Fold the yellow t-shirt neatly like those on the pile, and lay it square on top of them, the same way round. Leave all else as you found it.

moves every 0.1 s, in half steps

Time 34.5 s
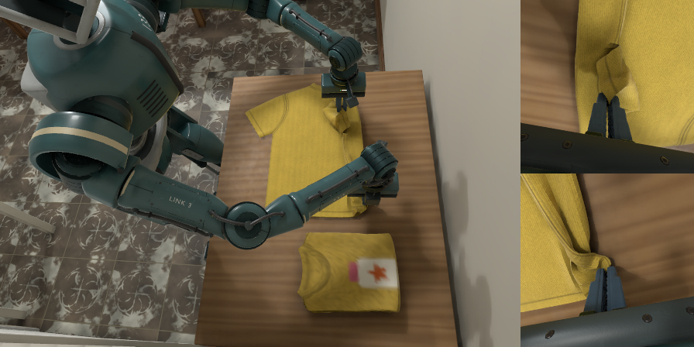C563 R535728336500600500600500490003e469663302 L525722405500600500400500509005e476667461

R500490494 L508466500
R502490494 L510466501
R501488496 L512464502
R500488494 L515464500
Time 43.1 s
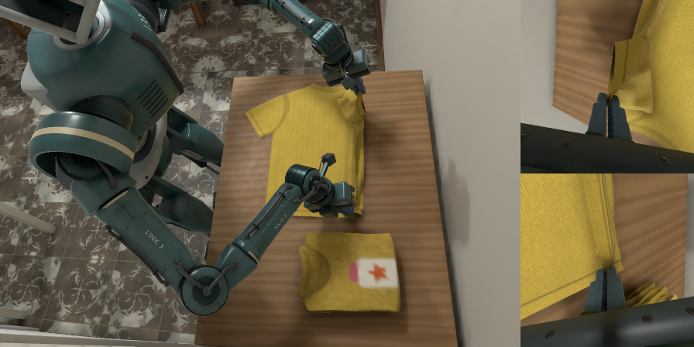C563 R523727329549587496587451492003e448669275 L537712410543590496410543508005e472665473

L441520507499500489500
L448522505499500489500
L455524503499500491500
L460526502500500492500
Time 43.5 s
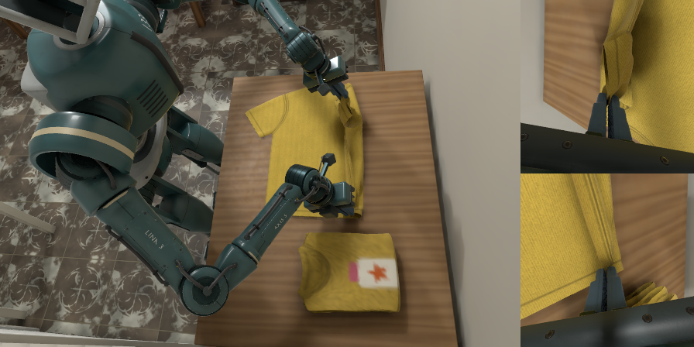C563 R523727329549587496587451492003e448669275 L527717412549587496413549508005e465669480

L466526502500500492500
L468528501500500494500
L474524502500500494500
L479522502500500494500
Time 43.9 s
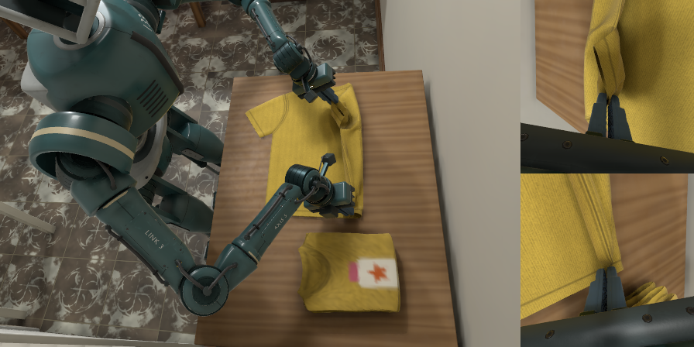C563 R523727329549587496587451492003e448669275 L521722412554584496416554508005e461672483

L483518501499500496500
L487514500499500496500
L489512501
L492510500
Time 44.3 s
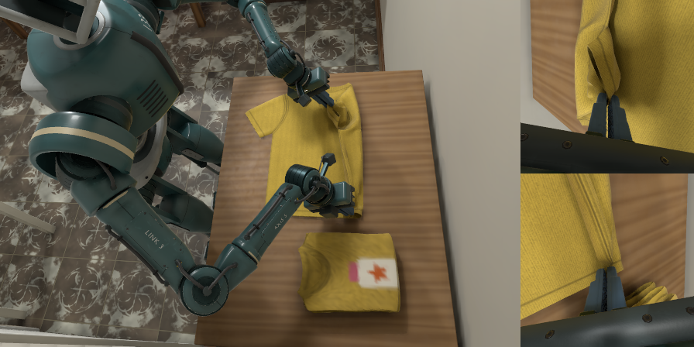C563 R523727329549587496587451492003e448669275 L518725412556583495418556508005e458673484

L494508500501500498500
L494506500
L496504501499500497500
hold
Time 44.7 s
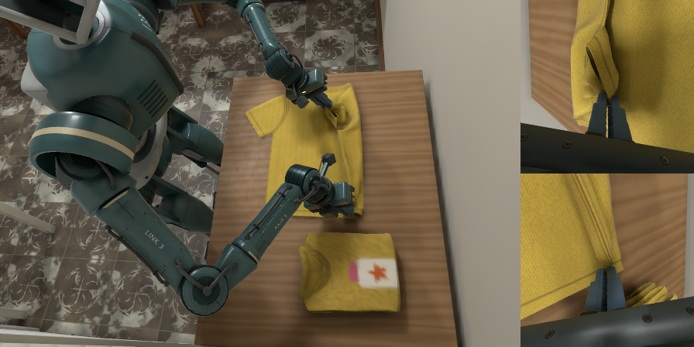C563 R523727329549587496587451492003e448669275 L517726412557582495418557508005e457674484

hold
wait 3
L501492498
R500498500 L501482498
R502496501 L503474497
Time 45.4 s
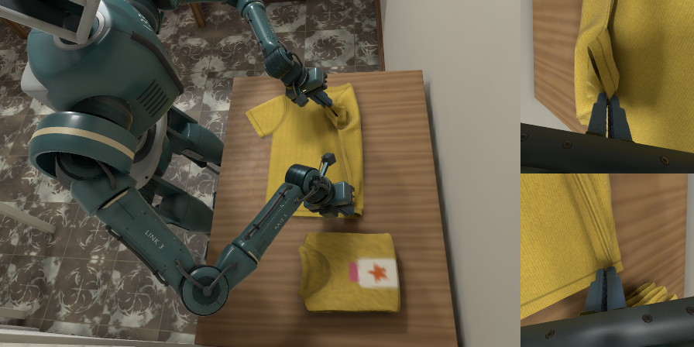C563 R523727329549587496587451492003e448669275 L517724412557582495418557507005e457674484

R503494499 L503470497
R503494499 L504468495e515482500
R503492499499500497500 L508464496e515482498
R504492499 L511462497
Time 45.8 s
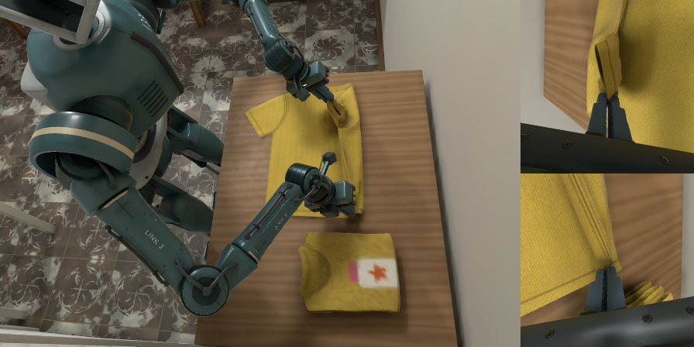C563 R524726329550587496586450492003e449668275 L518717411557582495418557507005e460671484

R506494500 L513462493
R508494500 L514462494
R508494500 L519462493
R508492500 L523464495501500503500
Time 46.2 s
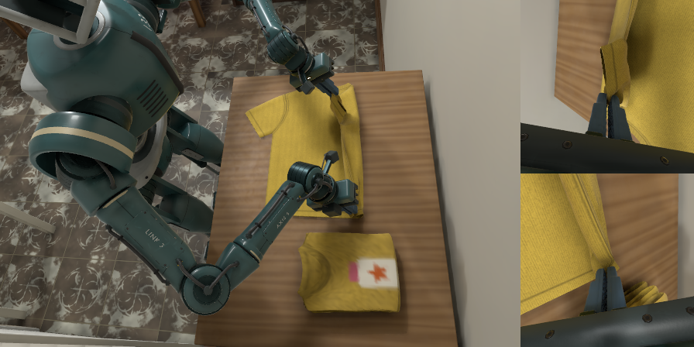C563 R526724329550587496586450492003e449668275 L522709410557582495418557508005e463668483

R508492500499500502500 L530462493
R511492499501500504500 L538462493501500503500
R513492498 L546464494499500502500
R517490499501500504500 L553466491499500502500
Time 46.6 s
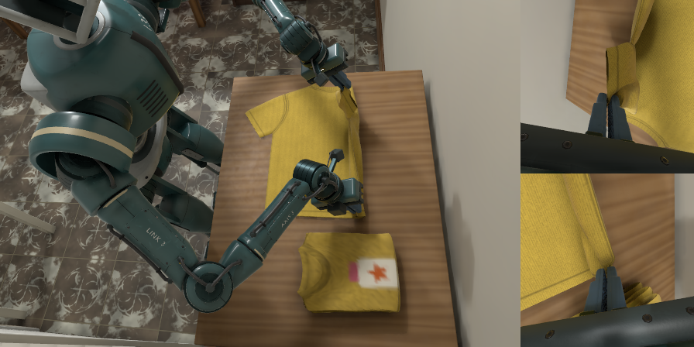C563 R528723329548588496587452492003e451667276 L530701408555583495417556508005e468665479

R517494499 L555472490499500502500
R517496499501500504500 L555480490501500504500
R517498499 L552490493
R519498500499500502500 L548498494499500502500
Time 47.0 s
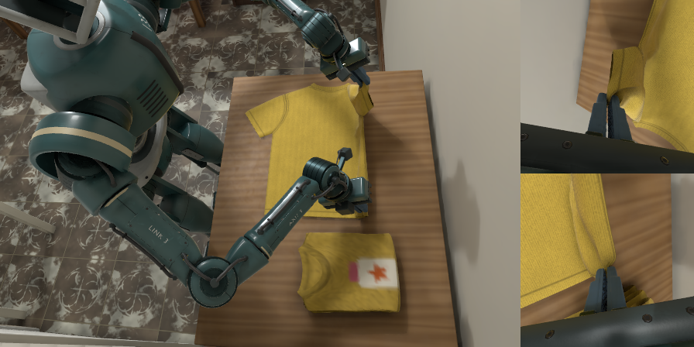C563 R532722329546589496589454492003e453666278 L541698406553585496416553508005e473662473

R517500499499500504500 L546502494499500502500
R515500500501498504500 L548504494501500503500
R515500500 L546506494501500503500
R515502498501500503500 L542510494499500502500
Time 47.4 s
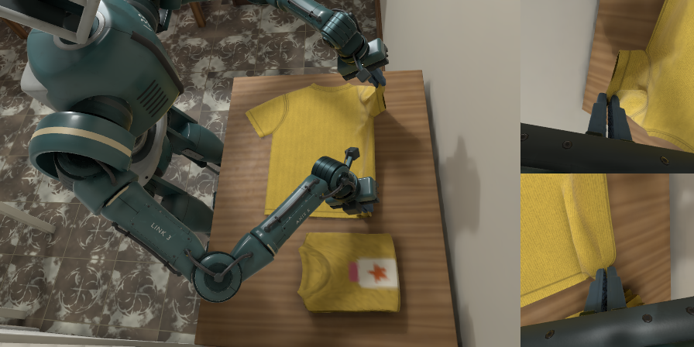C563 R535722329543590497590457492003e456665280 L551699405551586496415551508005e477661467

R515502498 L539510496499500502500
R515500498499500502500 L536512499
R513500500499500502500 L533512496499500502500
R509502499 L528514498
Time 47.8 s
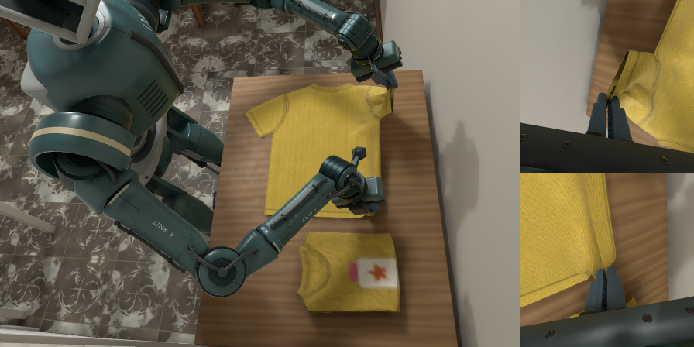C563 R538722329542591497590458492003e457665282 L558702404550587496414550508005e479660462

R507502498499500502500 L523510499
L513506500500500500500
hold
R500500500 L500500500
hold
